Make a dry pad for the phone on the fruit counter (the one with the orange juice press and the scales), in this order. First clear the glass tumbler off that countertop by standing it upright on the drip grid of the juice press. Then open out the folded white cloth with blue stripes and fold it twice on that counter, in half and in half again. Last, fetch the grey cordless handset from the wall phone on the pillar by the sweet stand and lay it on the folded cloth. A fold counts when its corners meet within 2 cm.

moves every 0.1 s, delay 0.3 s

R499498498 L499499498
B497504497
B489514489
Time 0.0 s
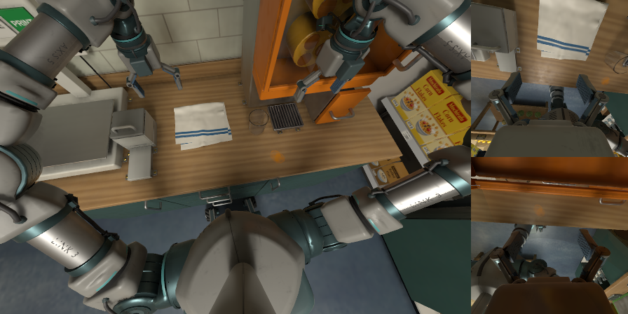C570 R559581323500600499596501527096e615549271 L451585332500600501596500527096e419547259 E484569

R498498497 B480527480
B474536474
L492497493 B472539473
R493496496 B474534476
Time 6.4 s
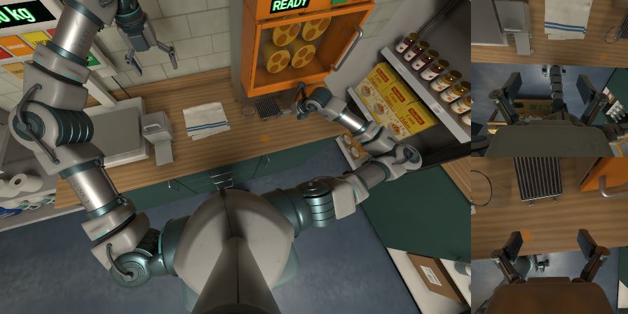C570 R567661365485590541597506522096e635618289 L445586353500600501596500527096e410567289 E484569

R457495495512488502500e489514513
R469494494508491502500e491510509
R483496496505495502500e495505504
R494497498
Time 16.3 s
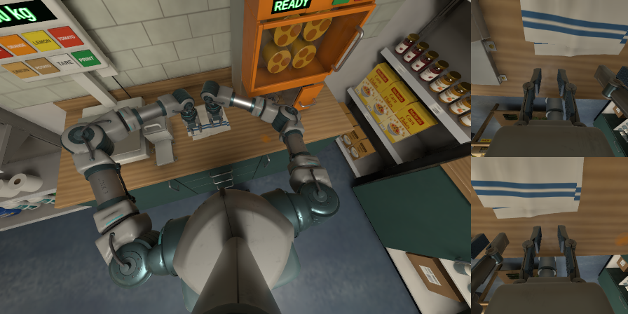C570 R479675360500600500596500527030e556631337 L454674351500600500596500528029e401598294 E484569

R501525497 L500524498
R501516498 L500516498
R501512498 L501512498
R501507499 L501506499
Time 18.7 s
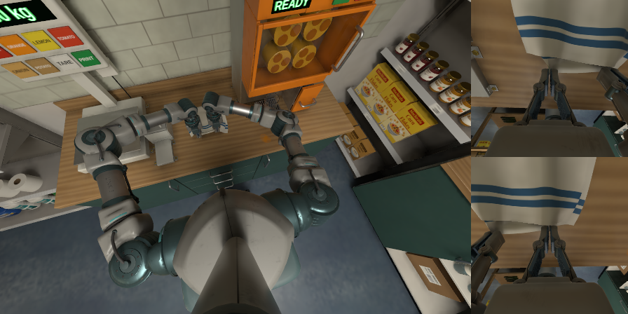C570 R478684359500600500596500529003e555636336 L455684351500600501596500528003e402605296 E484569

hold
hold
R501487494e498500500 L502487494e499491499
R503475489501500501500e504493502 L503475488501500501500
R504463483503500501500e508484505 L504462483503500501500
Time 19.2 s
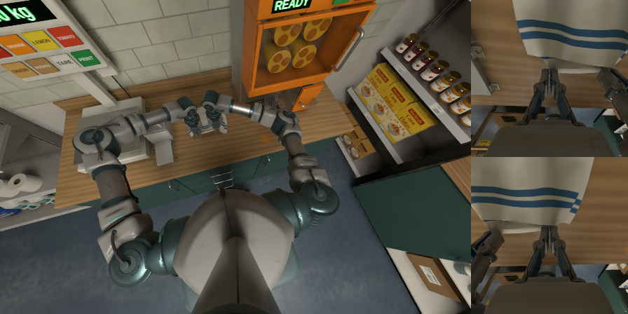C570 R478683359500600500596500529003e555636336 L455682351500600500596500528003e402604295 E484569

R505455478503501501500e509470508 L506454480503500501500
R506451477503501501500e509458509 L506451478503500501500
R505450478503500501500e509454507 L506451478503501501500
R506450478503500501500e506457504 L505451478503501501500
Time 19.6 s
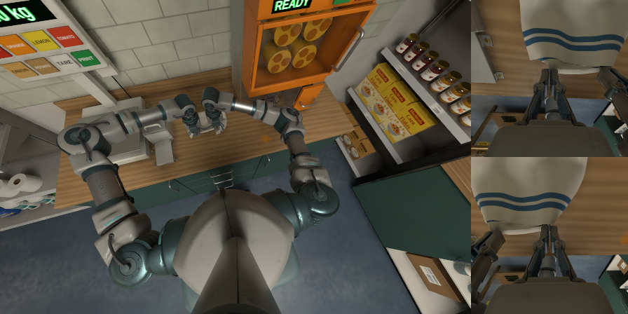C570 R480671353499600503596500528003e558632336 L456671346499600503596500528003e399597293 E484569

R506450477502500501500e505456502 L506450478503500501500
R506451476502500501500e505451499 L506450477503500501500
R506452475503500500500e503453496 L507452476503500501500
R506450474504501501500e504459495 L507451475503500501500
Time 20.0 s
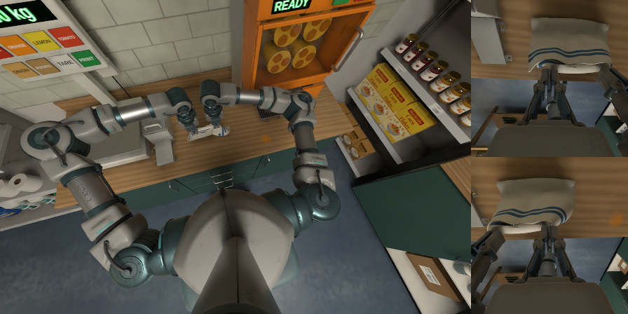C570 R482651344497600509596500528003e562614340 L458650337498600509596500528003e395585287 E484569

R507455471503501501500e504461492 L507455472503500502500
R507452471504500501500e503459490 L508452472504500502500
R508455469504500501500e504459487 L509456470504500501500
R508456467504500501500e505457484 L509456468505500501500
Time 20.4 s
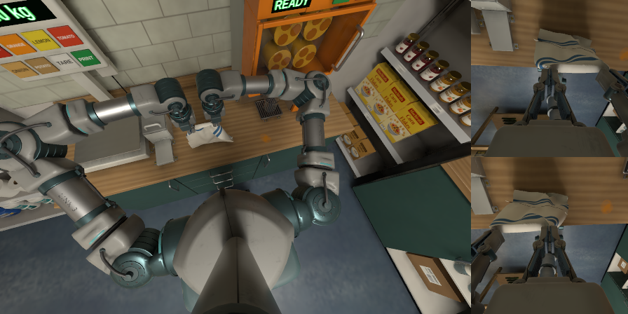C570 R485630334496599515596500527002e565595339 L461629326496599514596500527003e394573280 E484569

R508457466504500501500e503462484 L509457467505500502500
R508457466505500502500e504463481 L509458467505500502500
R509458467505500502500e505460476 L510458467504500501500
R509458466505500501500e504464476 L510458467504500501500
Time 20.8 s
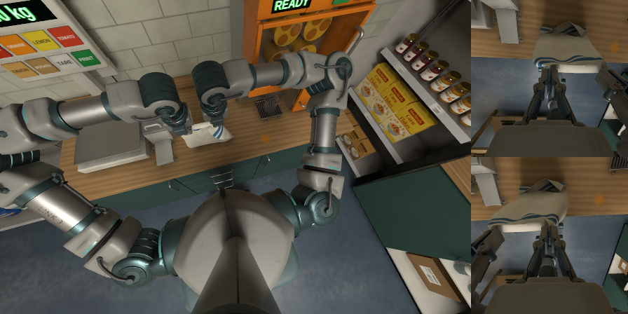C570 R488611321494597522596500527002e567575333 L464610313494597522596500527003e394562271 E484569

R508459467504500501500e501471478 L509459469505500502500
R506467474503500501500e503475479 L507467474504500502500
R505477482502500501500e506478480 L506477482502500501500
R502487491e504487488 L504487491
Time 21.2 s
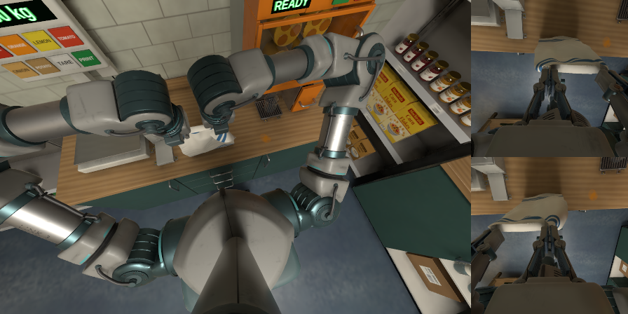C570 R492594307492595530596500527002e568558323 L468593300492595530596500527003e396552262 E484569

R501495497500500500500
hold
hold
hold
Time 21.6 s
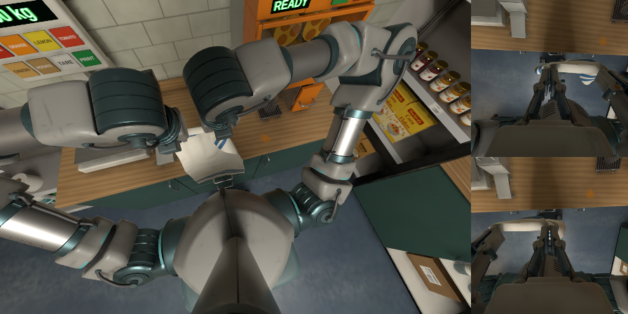C570 R493586301491594533596500527002e570549316 L470585293491594533596500527003e398546257 E484569

hold
hold
hold
hold
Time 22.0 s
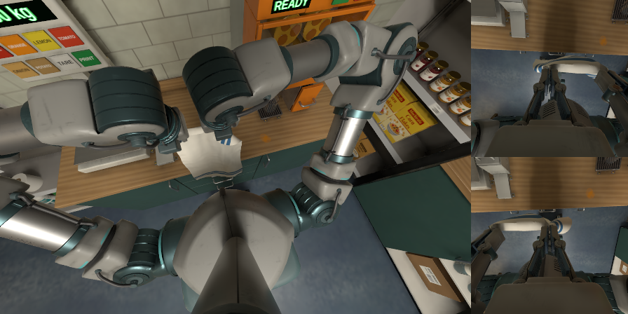C570 R493586301491594533596500527002e570549315 L470585293491594533596500527003e398546257 E484569

hold
hold
hold
hold
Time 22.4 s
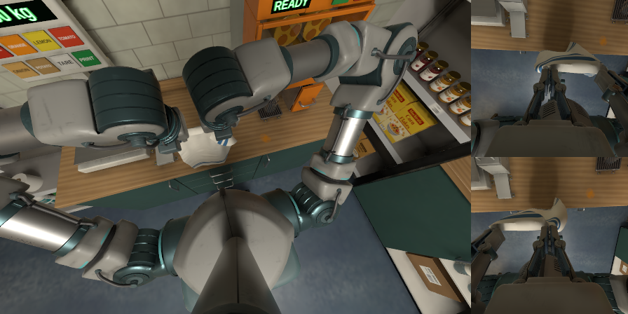C570 R493586301491594533596500527002e570549315 L470585293491594533596500527003e398546256 E484569

R500511500 L500511500
R500525501 L500525500
R500539502 L499539502
R499547505e498516514 L499547505e495513512
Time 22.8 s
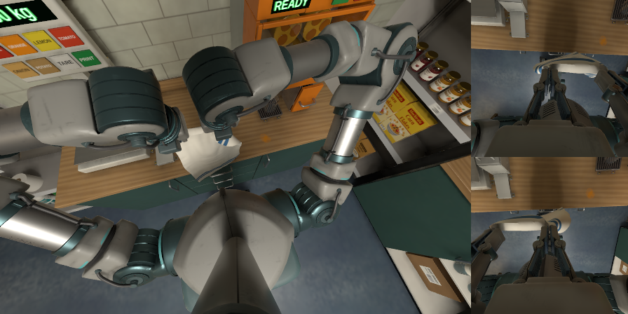C570 R493586301491594533596500527002e570549315 L470586294491594533596500527003e398546257 E484569

R497549513501500501500e498519515 L497548512501500500500e495514514
R494545522502500501500e497522517 L494545521503500500500e495517518
R492538531503500501500e497523517 L492538531504500500500e495520520
R490532539504500501500e499524516 L490533538504500501500e495521519
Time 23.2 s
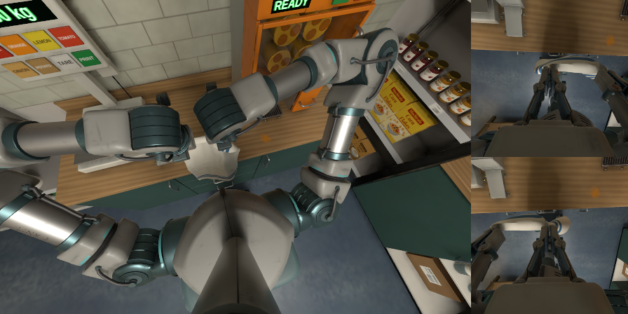C570 R493605303491594533596500527002e569554320 L469604296490594533596500527003e396550261 E484569

R489529543505500502500e500524515 L488529542504500501500e496521518
R488527543505500502500e499523513 L488527542505500501500
R488527543506500502500e498522512 L488527543506500501500
R488527544506500502500e497524512 L488528543506500502500
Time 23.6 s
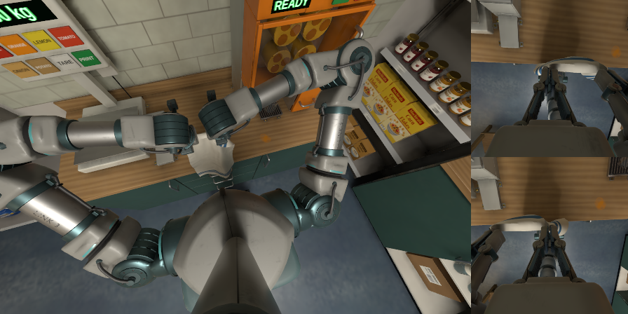C570 R489622318490592537596500527002e568564327 L465621310489592537596500528003e395558269 E484569

R489527544505500502500e497521510 L488527543506500502500
R489527544505500502500e495521509 L488527543505500501500
R489527544506500502500 L488527543505500501500
R489528544505500501500 L487527543506501501500
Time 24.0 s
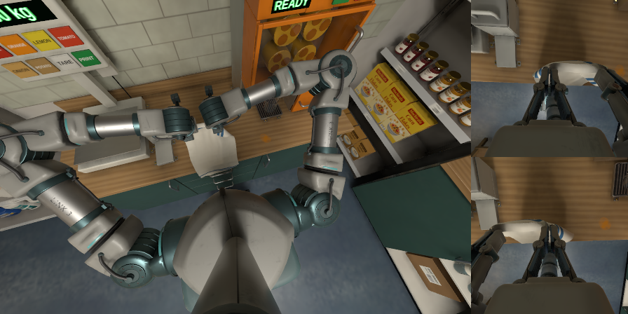C570 R483635337488589543596500527002e567574332 L460634330487589543596500528003e394567276 E484569

R489528543504500501500 L487528543505501501500
R488527543504500502500 L487528543504500501500
R489528544504500502500 L487528543
R489528544 L488528543503500501500e511521516
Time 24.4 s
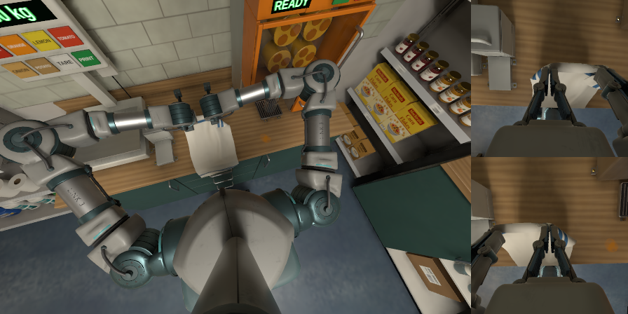C570 R478648356487586548596500527002e564583336 L454647349486586549596500527003e394577283 E484569

R489528543 L488529542
R490528543502500501500 L487528542
R490529543 L487529542
R489529543 L487529542
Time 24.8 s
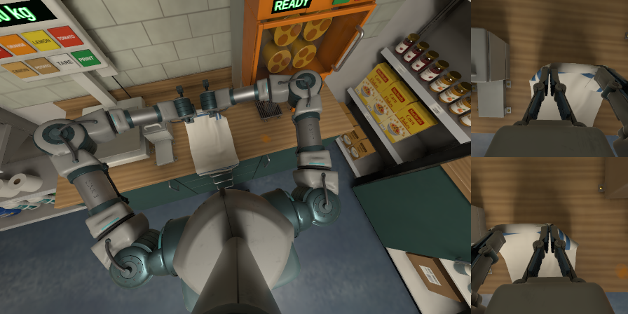C570 R472661375486585551596500527002e559593338 L449661367485585551596500527003e398587290 E484569

R489528543 L487529542
R489528542 L487528542
R490527540 L488527540
R491525536 L489525536
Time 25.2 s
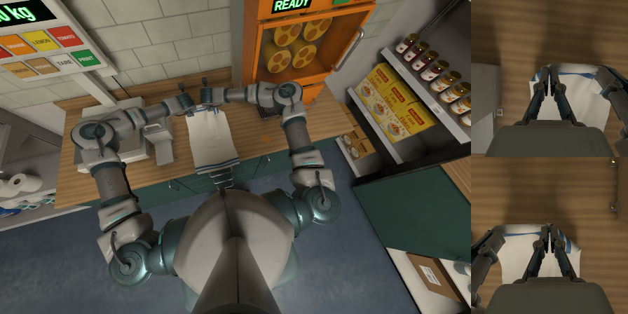C570 R467675393485584551596500527002e549605339 L444674386485585551596500527003e405599296 E484569

R494520527 L492521526
R497515517502500500526 L494515516502500501526
R500506507 L497506507
hold
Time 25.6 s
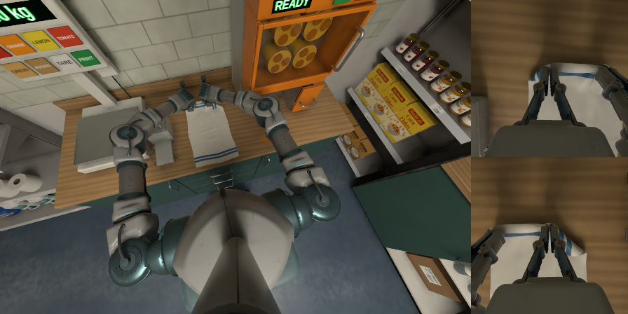C570 R462688409485585551596500527002e534618335 L439687402486585551596500527003e417613302 E484569

hold
hold
hold
R501496499 L500496499
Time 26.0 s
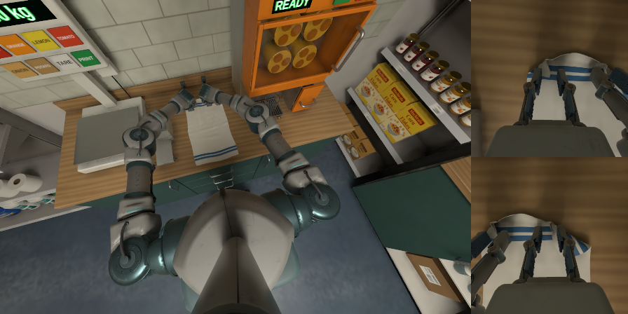C570 R461691413485584552596500528029e527623332 L438691406485584552596500527029e423619304 E484569

R501486499 L500486499
R501474497 L501474498
R504463488498500500500 L503463488498500499500
R508459476496500499500 L507459476496500499500
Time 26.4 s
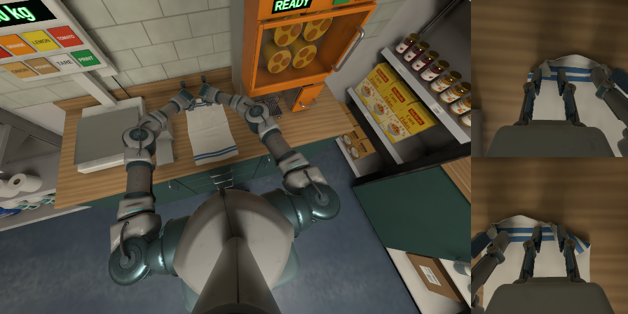C570 R461691413485584552596500527029e527623332 L438690406485584552596500527029e423619304 E484569

R511460467495500499500 L509460467496500499500
R513465460494500498500 L510465460494500498500
R517472456492500498500 L510472455492499497500
R520481454490500497500 L511480452491499497500
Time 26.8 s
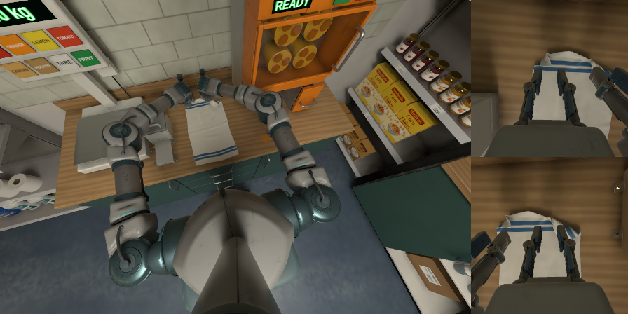C570 R463676407486585550596500527029e536613336 L440675400486586550596500527029e416608302 E484569

R524489454489500497500 L511489450489500497500e484484488
R526495453488500497500e527488500 L510495448488500497500
R528498453488500497500e524492500 L509497447488500497500
R528499452488500496500e524495499 L509498447488500497500
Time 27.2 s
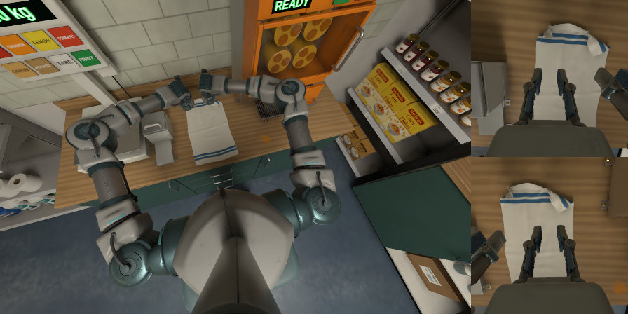C570 R471665389488591540596500527029e550601339 L444665381489591541596499528029e405596296 E484569

R528499452488500496500 L509498447488500497500
R528499452488500496500 L509499448488500497500
R527498453488500496500 L509499448488500497500
R527499453488500496500 L509499447488500497500
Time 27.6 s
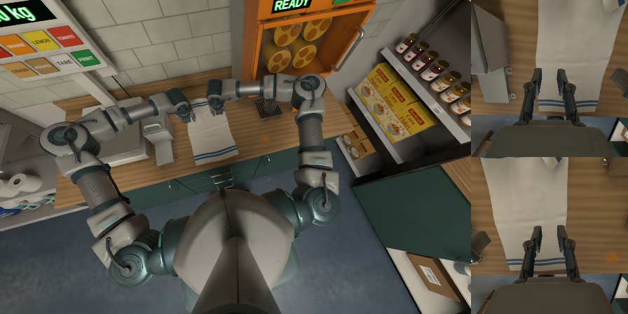C570 R483665369493596526596500528029e563597339 L448664358493596526596500527029e397591290 E484569

R528500453488500497500 L509499447488500497500
R527502453489500497497 L509502448489500497497e490500491
R526509454492500497500 L509509450492500498500e492501493
R524515458495500498500 L508514453495500499496e494504495
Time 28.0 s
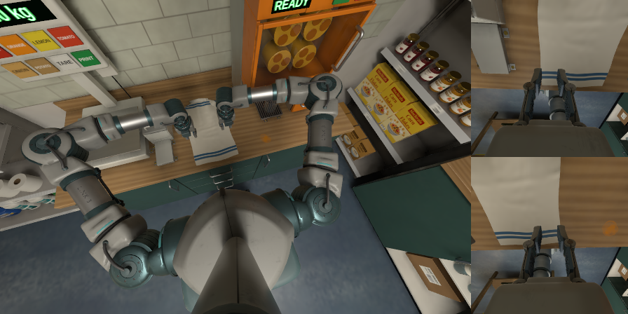C570 R494665349497599510596500528029e574596337 L451664336497599510596500527029e391590285 E484569

R519515467 L506514463
R513512477e506504498 L504511475
R506506488 L503506487
hold
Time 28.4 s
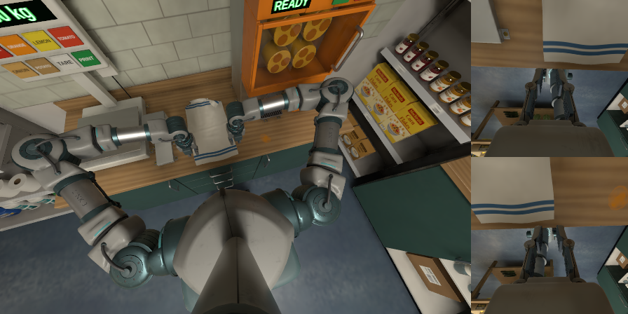C570 R505669331500600501596500528026e583597336 L455668316500600501596500527024e387590281 E484569

L500499499
R500499499
R500499498
hold
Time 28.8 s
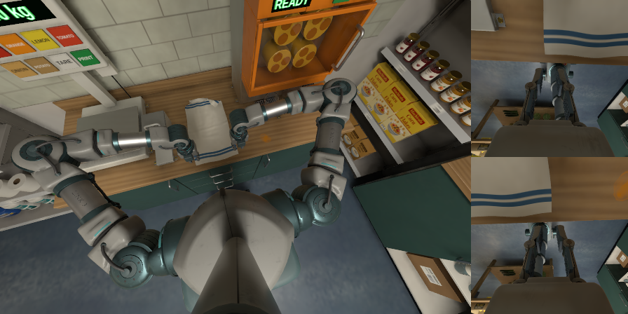C570 R508671327500600500596500528026e585598335 L456670311500600500596500527024e386591280 E484569

R500505499 L500505499
R501516500 L498515499
R501527500500501500500 L496527500
R502537501 L495538500
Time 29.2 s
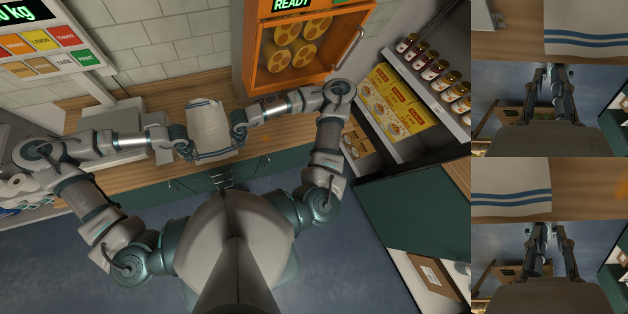C570 R508671327500600500596500528026e585598335 L455671311500600500596500527024e386591280 E484569

R501537501 L496537499e502522506
R501529500 L498528499e502514505
R501519499 L499519499
R501514498 L500514498
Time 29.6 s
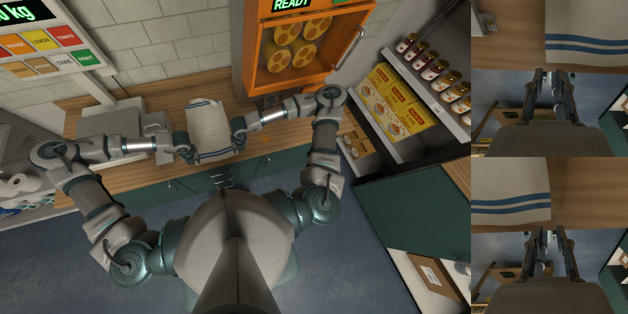C570 R508685327500600500596500527026e584605336 L454684312500600499596500527024e386598282 E484569

R500509498 L500509498
L500503499
hold
hold
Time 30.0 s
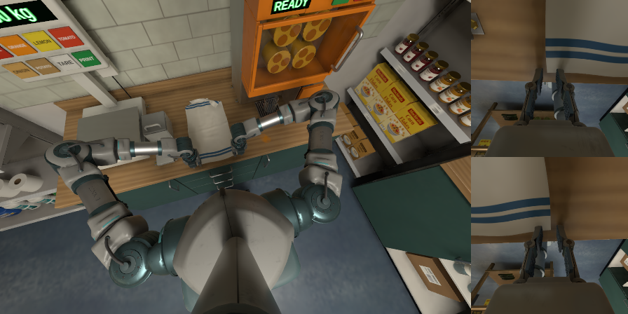C570 R508695327500600500596500527026e582611337 L453694312500600500596500527024e387604284 E484569

R501501500
R501502500
L500501500
hold
hold
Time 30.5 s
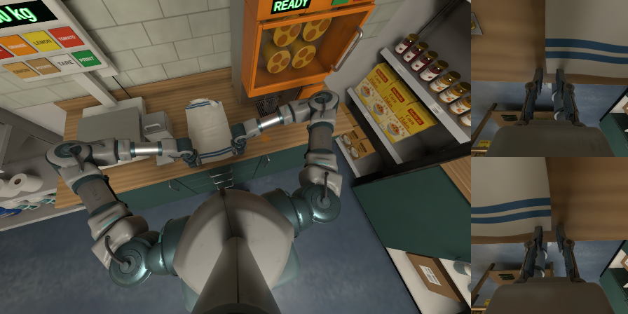C570 R508695328500600500596500527026e582612337 L453694312500600500596500527024e387605284 E484569

R500502500500500499492 L500501500500500500494
R500502499500500499486 L501501500500500500488
R500502499 L502500500
R500502499500501499494 L501500500499500501492
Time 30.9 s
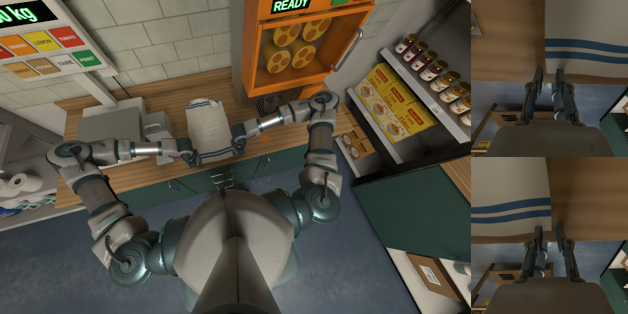C570 R508695328499600500596501527026e583612337 L453695312500600500596500527024e387605285 E484569

L501500499
R501502499 L501500499
R500502499499500499495 L501500499500500500495
L502500500
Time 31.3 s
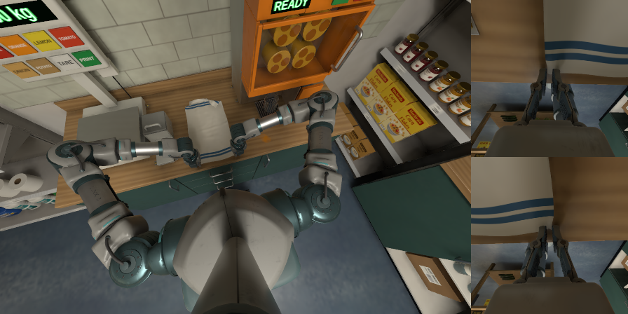C570 R507695328499600500596501527006e582612337 L454695312501600500596499527007e387605285 E484569

R501502500500500499500 L501500500
R501501500 L500499499
R501495499 L500493499
R501487499 L500486499
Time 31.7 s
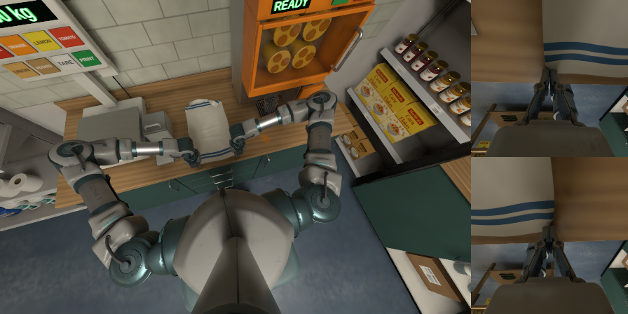C570 R506695327499600500596501527000e581612338 L455695313501600500596499527001e387606285 E484569

R501479500 L500479500
R500476499 L501476498
R500478498 L501478498
R500483498 L500484499
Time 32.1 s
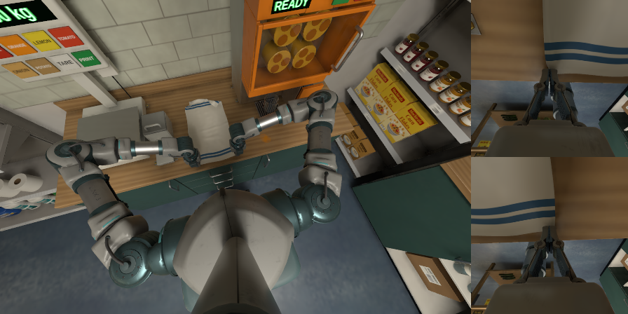C570 R507693327500600500596500527000e582611337 L455692312500600500596499527001e387604284 E484569

R500491499 L500491500
hold
hold
hold
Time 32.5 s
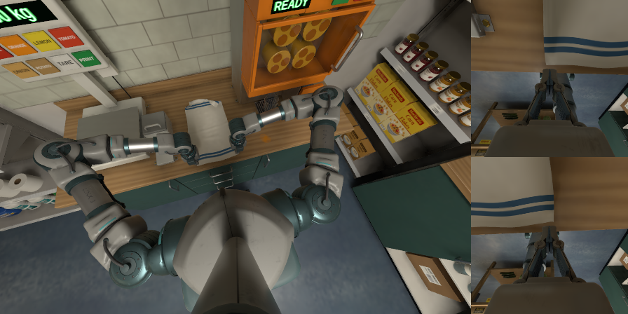C570 R507684327500600500596500527000e583606337 L455684312501600500596499527000e386599283 E484569

R499508500500500500520 L502509501500500500520
R497517500500500500526 L504520503500500500526
R497520501 L503522503
R498518500 L502519502
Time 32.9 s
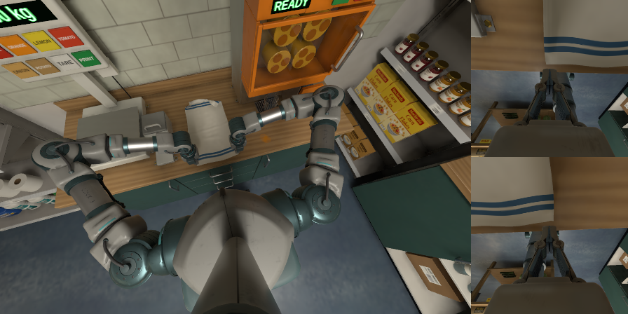C570 R506684327500600500596500527000e583606337 L455683312501600500596499527000e386599283 E484569

R500515499 L501516500
R501512498 L501512498
R500506499 L501506499
L500504499
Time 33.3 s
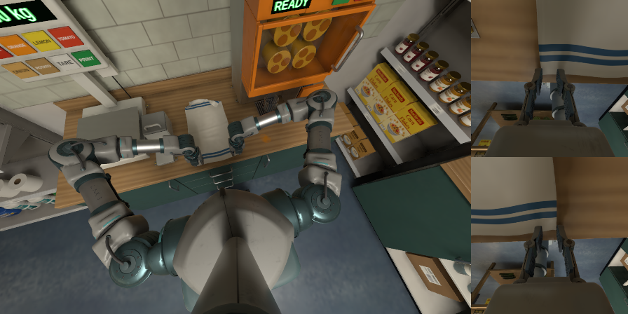C570 R505693327500600500596500527026e580611337 L456693314500600500596500527026e388605285 E484569

hold
hold
R500502499500500499493 L501503499500500500493
R499502499500500499490 L502502499500500500490
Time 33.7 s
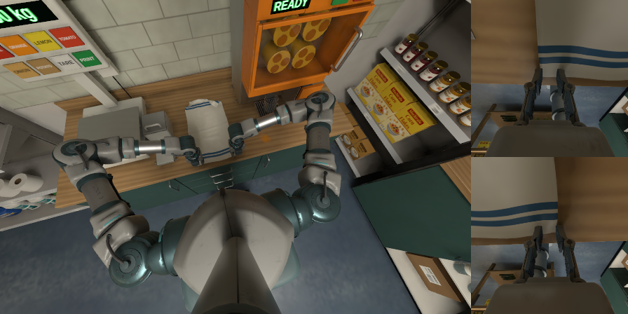C570 R505695328500600500596500527026e580613338 L456695315500600501596500527027e389607287 E484569

R499502499 L503502500499500500500
R500502499500500499493 L503502500499500500492
R499502499 L503502500
R499502499500500499496 L502502500500500500497
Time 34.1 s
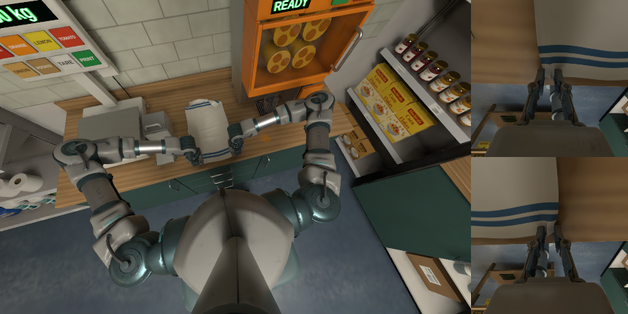C570 R505695328500600500596500527017e580613338 L457695315500600501596500527017e389607287 E484569

R499502499 L502502500
R499502499 L502502499
R498503498 L503502500500500500495
R498503498 L503502500
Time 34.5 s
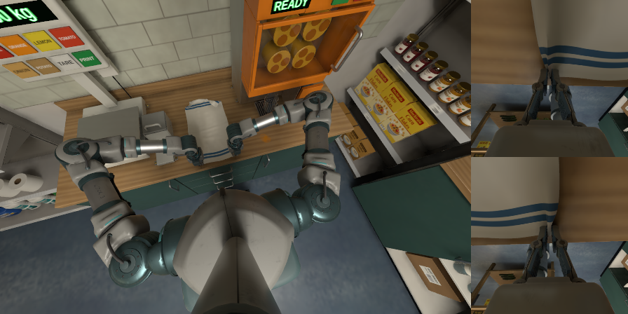C570 R504695328500600500596500527008e579613338 L458695315501600500596499527006e390607288 E484569

hold
R500501499 L501501499
R500495499 L501495499
R499488499 L501487499
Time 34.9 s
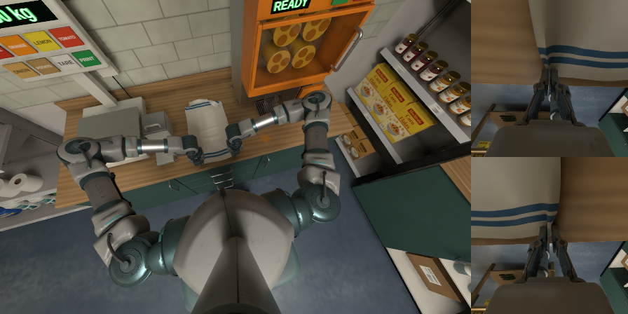C570 R503695327500600500596500527008e577613339 L458695315500600501596500527003e390607288 E484569

R499480499 L500480499
R500476498 L500477498e500484498
R500478498 L501478499e501484499
R500483499 L501483499e501491499
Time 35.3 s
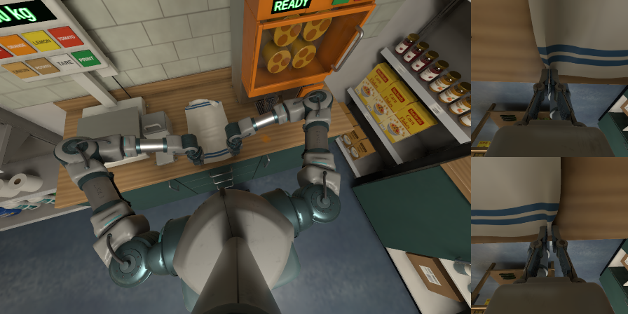C570 R503692327500600500596500527008e578612338 L459691314501600500596499527002e390606287 E484569

R500490499e501493500 L500490500e500497499
R500497498500500500500
hold
hold
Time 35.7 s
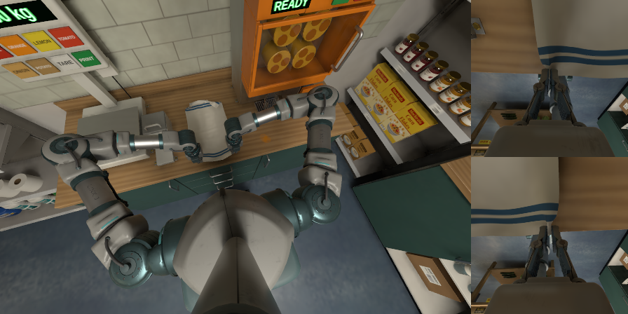C570 R503684327500600500596500527008e579607338 L459683315500600500596499527002e390599286 E484569

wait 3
R500497499 L500497498
R500488498501500500500 L500488497
R500475496502500501500 L500476495502500501500
R500462493503500501500 L500462493503500501500
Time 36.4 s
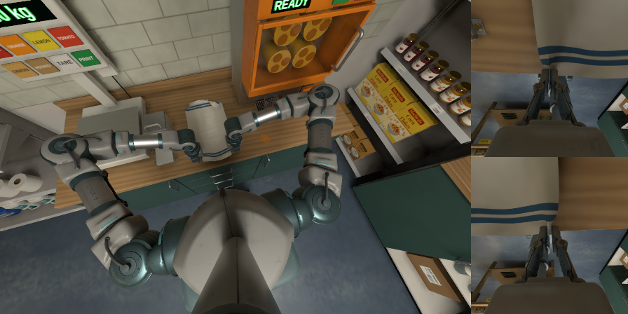C570 R503684327500600500596500527008e579606338 L459683315500600500596499527002e390599286 E484569

R501453491503500501500 L500453492503500501500
R501450491503500501500 L499449491503500501500
R500449492503500501500e502469494 L499449491503500502500e497470486
R500448491504500500500 L499449491503500502500e498469485
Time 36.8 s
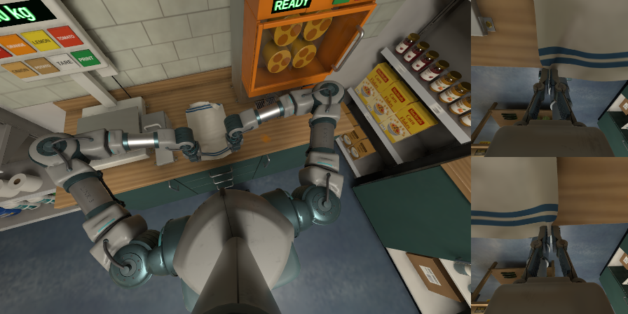C570 R503674325499600503596500527008e580601337 L459673313500600503596499527002e388593283 E484569

R500448490504500500500 L500448491503499501500
R500449490503500501500 L500449490504499501500
R500448489504500501500 L500449490504500501500
R501449488505500501500 L500449488504500502500e501475482
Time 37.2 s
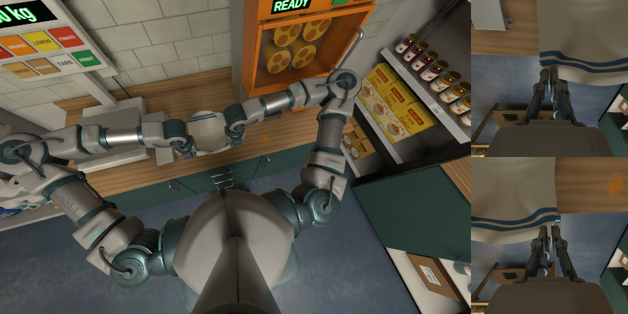C570 R503652322497600508596500527008e582588334 L458652309498600508596500527002e386581277 E484569

R501450486505500501500e500471487 L501449487504500502500e502474481
R501449485505500501500e500471485 L502449485505500502500e501476481
R501449484505500501500e500473485 L502450484506500502500e503478480
R502450483506500501500e500474484 L501450484506500502500e503479480
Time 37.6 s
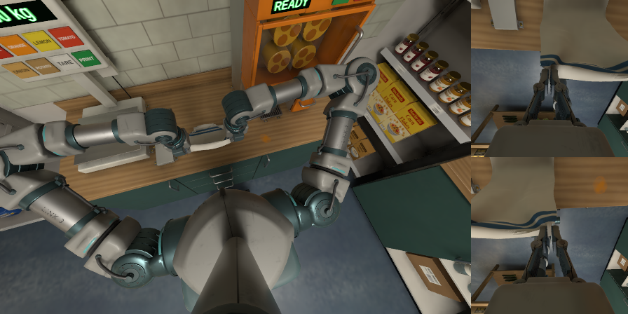C570 R503630318496599515596500527008e583576330 L458630305496599515596500527002e386570269 E484569

R502451482506500501500e499474483 L502450483506500502500e504480480
R502452482506500502500e499475482 L502451483506499502500e505481481
R502454483506500502500e498478483 L502453484506499502500e506483482
R502462486505500501500e498483486 L502462487504500501500e505487486
